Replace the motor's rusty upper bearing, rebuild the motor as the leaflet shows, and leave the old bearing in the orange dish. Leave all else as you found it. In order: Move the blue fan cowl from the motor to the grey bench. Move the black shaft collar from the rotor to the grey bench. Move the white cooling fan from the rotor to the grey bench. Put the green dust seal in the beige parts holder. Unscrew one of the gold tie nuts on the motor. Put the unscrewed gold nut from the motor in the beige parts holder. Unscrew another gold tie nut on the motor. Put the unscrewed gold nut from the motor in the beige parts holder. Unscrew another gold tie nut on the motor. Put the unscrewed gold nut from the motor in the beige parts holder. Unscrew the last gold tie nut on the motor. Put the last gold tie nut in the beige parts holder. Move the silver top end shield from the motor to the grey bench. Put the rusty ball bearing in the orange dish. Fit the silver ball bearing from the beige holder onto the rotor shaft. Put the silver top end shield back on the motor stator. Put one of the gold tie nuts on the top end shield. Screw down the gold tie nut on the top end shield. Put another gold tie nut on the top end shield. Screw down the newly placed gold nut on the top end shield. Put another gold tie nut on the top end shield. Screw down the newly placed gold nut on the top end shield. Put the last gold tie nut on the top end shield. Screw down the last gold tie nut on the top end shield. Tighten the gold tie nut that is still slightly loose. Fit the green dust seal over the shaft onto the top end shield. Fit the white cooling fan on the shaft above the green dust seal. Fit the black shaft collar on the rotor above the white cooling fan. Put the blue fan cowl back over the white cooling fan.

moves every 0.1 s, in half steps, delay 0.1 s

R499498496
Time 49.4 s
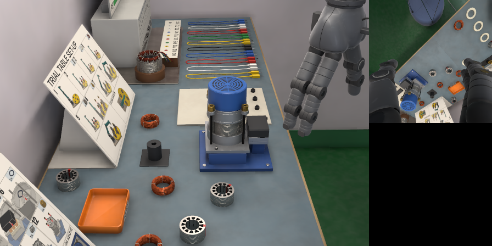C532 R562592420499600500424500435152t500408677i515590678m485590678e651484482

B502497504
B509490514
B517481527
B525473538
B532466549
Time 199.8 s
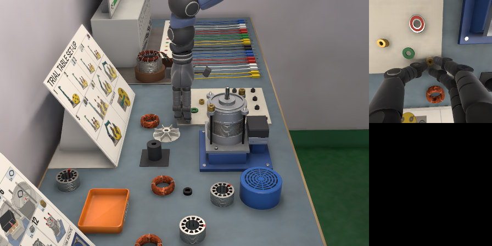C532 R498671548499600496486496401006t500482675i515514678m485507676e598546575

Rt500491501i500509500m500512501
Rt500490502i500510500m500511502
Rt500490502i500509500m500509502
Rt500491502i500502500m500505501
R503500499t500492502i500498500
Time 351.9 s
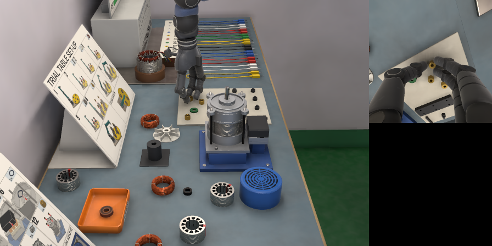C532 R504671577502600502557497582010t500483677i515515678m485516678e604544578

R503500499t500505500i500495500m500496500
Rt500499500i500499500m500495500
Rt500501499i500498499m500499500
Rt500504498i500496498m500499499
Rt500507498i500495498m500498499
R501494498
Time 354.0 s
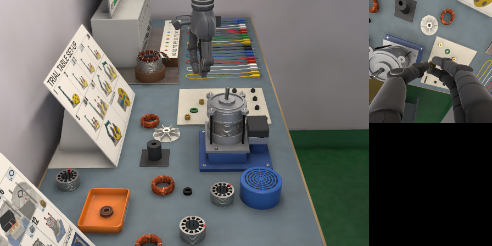C532 R514624531498600504469496595003t500487676i515513678m485512678e612511569

R517500419499464497500
R514518444498474499500
R507524471
R504522489498496499500
R501512496
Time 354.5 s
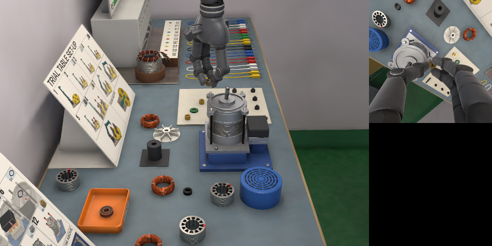C532 R517627516498600503446496584003t500487676i515513678m485512678e609511566

R501502496
hold
hold
hold
hold
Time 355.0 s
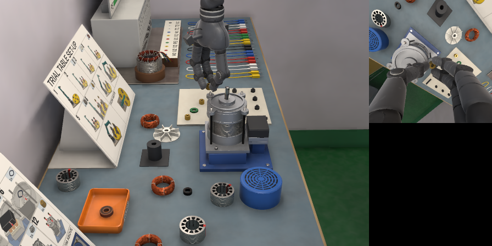C532 R517628516498600503446497584003t500487676i515513678m485512678e608511566

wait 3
R505500497
R507504498
R507506498500502500500
R503508497500506500500
R501508498500514500500
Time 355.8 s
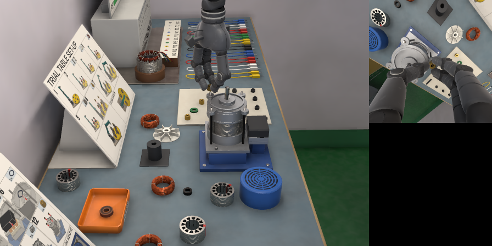C532 R518630516498600503447497585003t500487676i515513678m485512678e609512567

R501506498500520500500
R501506496500520500500
R501504496500516500500
R501502498500510500500
hold
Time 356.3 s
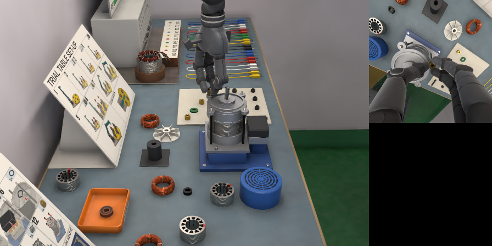C532 R518631515499600502461497592003t500487676i515513678m485511678e608514568

hold
Rt500503499i500496499
Rt500501500i500499500m500499500
Rt500499500i500501500m500501500
Rt500498500i500502500m500503500
Rt500496500i500504500m500504500
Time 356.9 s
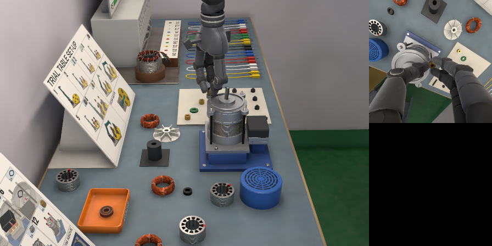C532 R518631516499600502462498592004t500486676i515513678m485511678e608514568

Rm500504500
hold
Rt500497501
R501498496t500496501
R501492496
R501486496500496500500t500496501
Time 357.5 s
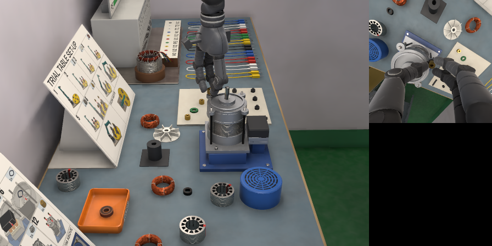C532 R518631516499600502462497592011t500483676i515517679m485515677e608514568

R501480498498476499500t500499501e505488497
R502480501497460497500t500501500m500501500e507486498
R502486501497470497500t500501500e506496502
Rm500501501e501504503
hold
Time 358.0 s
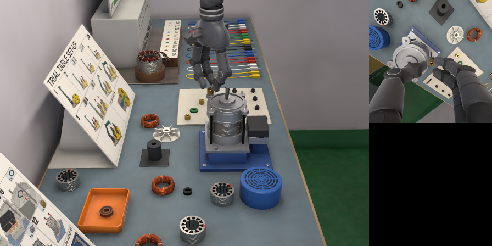C532 R518628516500600500443500582013t500481676i515517679m485516677e609512567

hold
Rt500504500i500495500m500496500
Rt500505500i500494500m500494500
Rt500505500i500494500
Rt500505500i500494499m500494499
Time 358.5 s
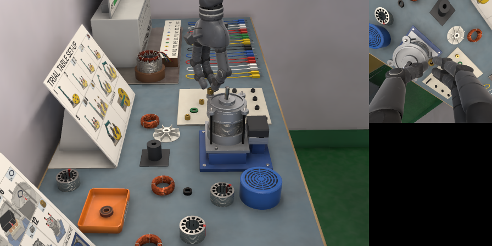C532 R518628516500600500443500582004t500486676i515512679m485512678e609512567

Rt500505500i500495499m500495499
R499504497t500505500m500496500
R499510497500502500500t500502499i500498499m500498499
R499512496500512500500t500504498i500496499m500496499
R500514494500526500500t500506497i500494499m500494498
